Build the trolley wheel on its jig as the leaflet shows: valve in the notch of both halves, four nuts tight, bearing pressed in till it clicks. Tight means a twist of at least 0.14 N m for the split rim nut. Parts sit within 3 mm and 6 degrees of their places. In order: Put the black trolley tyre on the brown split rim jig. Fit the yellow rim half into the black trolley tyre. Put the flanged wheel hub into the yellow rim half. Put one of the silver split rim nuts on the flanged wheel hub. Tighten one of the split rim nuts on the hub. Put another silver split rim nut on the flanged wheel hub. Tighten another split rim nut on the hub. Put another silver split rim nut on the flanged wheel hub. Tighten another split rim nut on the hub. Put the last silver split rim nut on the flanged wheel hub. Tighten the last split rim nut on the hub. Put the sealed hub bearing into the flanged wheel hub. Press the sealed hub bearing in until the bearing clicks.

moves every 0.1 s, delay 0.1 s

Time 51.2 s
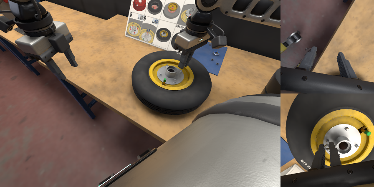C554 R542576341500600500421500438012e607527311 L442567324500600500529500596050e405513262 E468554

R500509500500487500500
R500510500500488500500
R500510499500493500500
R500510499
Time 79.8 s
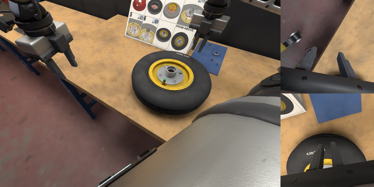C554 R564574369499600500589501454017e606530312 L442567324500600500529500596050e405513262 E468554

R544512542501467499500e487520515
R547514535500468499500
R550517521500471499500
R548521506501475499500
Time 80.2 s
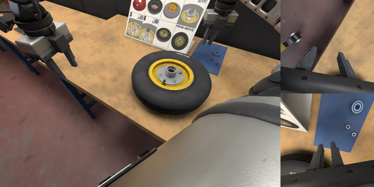C554 R583579386499600499600501500017e602536317 L442567324500600500529500596050e405513262 E468554

R537517495501482499500
R523511490501488499500
R511506493
hold
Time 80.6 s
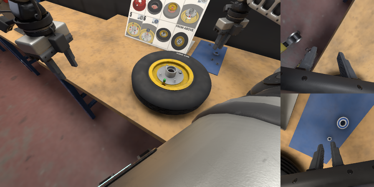C554 R597585384500600500597500524017e607530312 L442567324500600500529500596050e405513262 E468554

R500500500500500500500
hold
R500502499500500500507
R500511500
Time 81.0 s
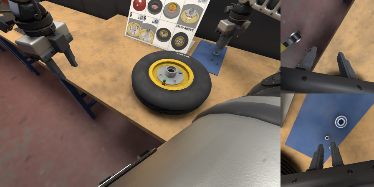C554 R597586383500600500597500525024e607529312 L442567324500600500529500596050e405513262 E468554

R500521500
R500527500500501500500
R500528500
R500524500500501500500
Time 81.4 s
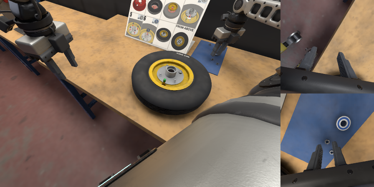C554 R597596383500600500597500524024e606532312 L442567324500600500529500596050e405513262 E468554

R500517500
R500509500
hold
hold
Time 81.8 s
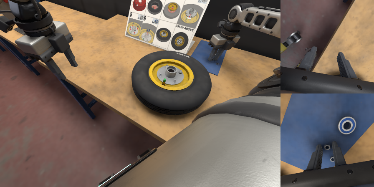C554 R597601383500600500597500523024e606533313 L442567324500600500529500596050e405513262 E468554

hold
R500499500500500500476
hold
hold
hold
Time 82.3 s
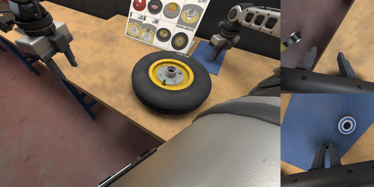C554 R597601383500600500597500523012e606533313 L442567324500600500529500596050e405513262 E468554

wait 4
R500501500
hold
hold
hold
R499488500500497500500
R495475499500491500500
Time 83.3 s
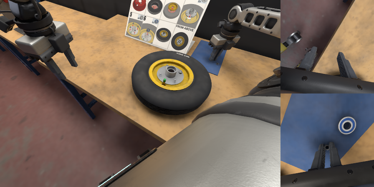C554 R597601383500600500597500524012e606533313 L442567324500600500529500596050e405513262 E468554

R482467496500476500500
R468467493500462500500
R460472491500454500500
R458477490499452500500
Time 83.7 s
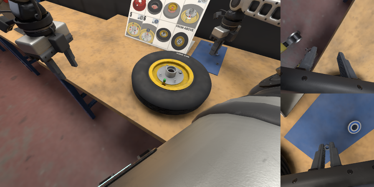C554 R588587381500600501579499561012e607529311 L442567324500600500529500596050e405513262 E468554

R459482488499451500500
R461484487500451500500
R464485484500452500500
R465486482499452501500
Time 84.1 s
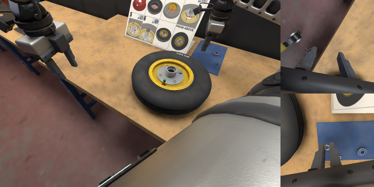C554 R571579376501600501518499598012e606531313 L442567324500600500529500596050e405513262 E468554

R466488481499451501500
R467489480500451500500
R468489478500452500500
R469489477499452500500
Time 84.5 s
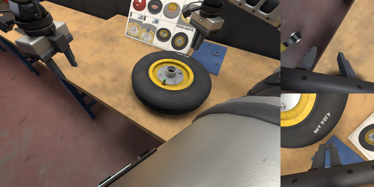C554 R556574367500600501448500586012e604534315 L442567324500600500529500596050e405513262 E468554

R470490476499451500500
R469490475500451500500
R469491474500452501500e489506510
R468492473499452500500e490500511
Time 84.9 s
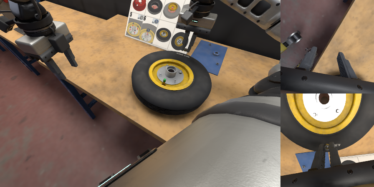C554 R543569356500600501404500530012e600538319 L442567324500600500529500596050e405513262 E468554

R467494471499451500500e487498513
R466497470499451500500e486498514
R465505469499452500500e483500515
R467513471500455501500e483503513
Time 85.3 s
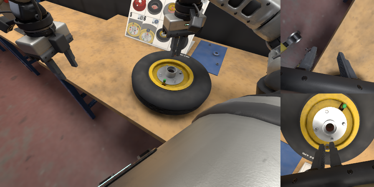C554 R529567344501600500409501459012e593537325 L442567324500600500529500596050e405513262 E468554

R477520480500464501500e489506507
R488521490499475500500e495506503
R496515497499487500500
hold
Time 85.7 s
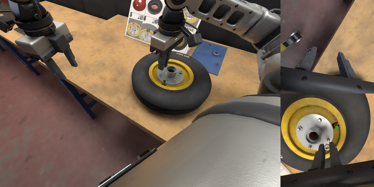C554 R521574336501600500437500423012e590539327 L442567324500600500529500596050e405513262 E468554

hold
hold
R500503500500494500500
R500507500500488500500
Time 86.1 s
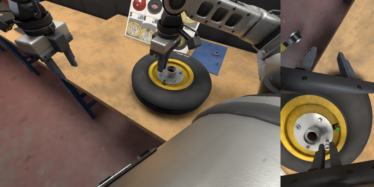C554 R521576336500600500439500420012e590539327 L442567324500600500529500596050e405513262 E468554

R500510500500486500500
R500510500500488500500
R501510500500493500500
R500510500
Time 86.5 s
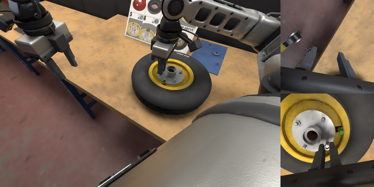C554 R521580336500600500456500410012e591540326 L442567324500600500529500596050e405513262 E468554

R500509500
R500507500
hold
hold
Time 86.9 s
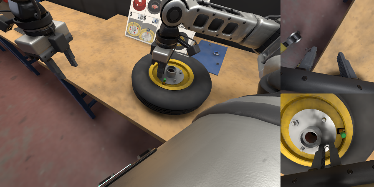C554 R521582336500600500457500410012e591541326 L442567324500600500529500596050e405513262 E468554

R501502500500524500500
R501503500500548500500
R501503500500559500500
R501503500500560500500
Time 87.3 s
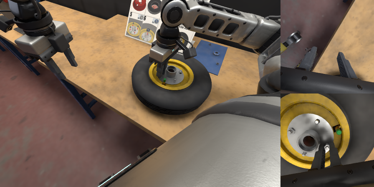C554 R521582336500600500422500437012e591541326 L442567324500600500529500596050e405513262 E468554

R501503500500560500500
R501503500500559500500
R501503500499559500500
R501503500499560500500
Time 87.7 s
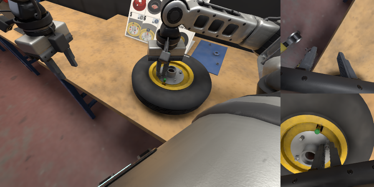C554 R521583336500600501400499508012e591542326 L442567324500600500529500596050e405513262 E468554

R501502500500560500500
R501502500500560500500
R501503500499560500500e499498500
R501503500499560500500
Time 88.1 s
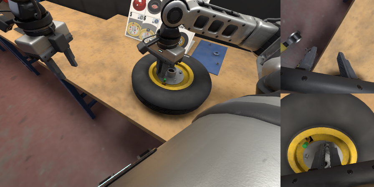C554 R521583336499600501452499588012e591542326 L442567324500600500529500596050e405513262 E468554

R501503500500560500500
R501503500500560499500
R501503500499560500500
R501503500499560500500
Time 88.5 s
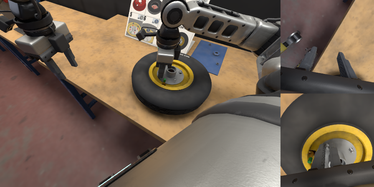C554 R521583336500600501536499593012e591543326 L442567324500600500529500596050e405513262 E468554

R501503500499560500500
R501503500500560500500
R501503500500560499500
R501503500499559500500
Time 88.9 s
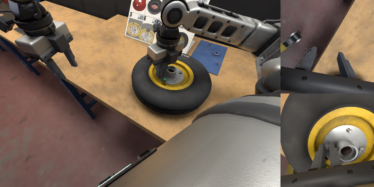C554 R521583336499600501591500542012e591543326 L442567324500600500529500596050e405513262 E468554

R501503500500559500500
R501503500500560500500
R501502500499560500500e499499500
R501502500499556500500
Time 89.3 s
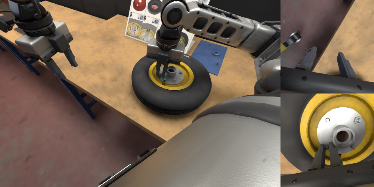C554 R521583336500600501586501448012e591544326 L442567324500600500529500596050e405513262 E468554

R501502500500536500500
R501502500500514499500
hold
hold
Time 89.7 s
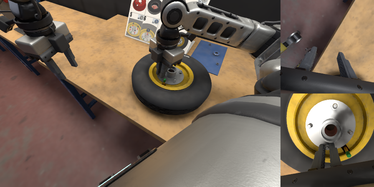C554 R521583336500600500557500418012e590544326 L442567324500600500529500596050e405513262 E468554

R501501500499476500515
R501500500499452500505
R501499500500442499500
R500498500501441500500
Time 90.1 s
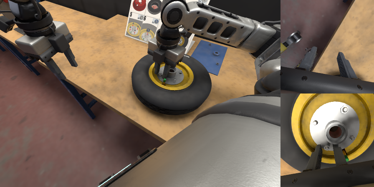C554 R521583336500600500587500450017e590544325 L442567324500600500529500596050e405513262 E468554

R499499500500441500500
R500499500500441500500
R500500500500441500500
R500500500500441500500
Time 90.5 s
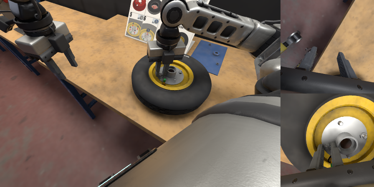C554 R521582336500600500594500535017e591544325 L442567324500600500529500596050e405513262 E468554

R500500500500441499500
R500500500500441500500
R500500500500441500500e502496500
R500500500500441500500
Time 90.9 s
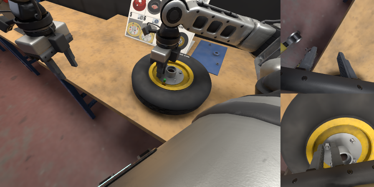C554 R521583336500600500534500594017e591543326 L442567324500600500529500596050e405513262 E468554

R500500500500441500500
R500500500500441500500
R500500500500441500500
R500500500500441500500
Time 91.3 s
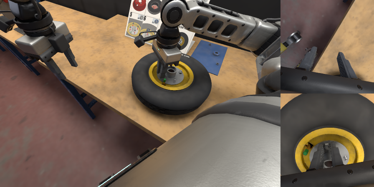C554 R521583336500600500459500591017e591542326 L442567324500600500529500596050e405513262 E468554

R500500500500442500500
R500500500500442500500
R500500500500441500500
R500500500500441500500
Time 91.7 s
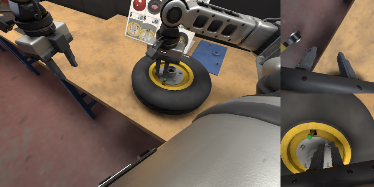C554 R521583336500600500401500517017e591542326 L442567324500600500529500596050e405513262 E468554

R500501500500441500500
R500502500500441500500
R500503500500441500500e501496500
R500502500500445500500
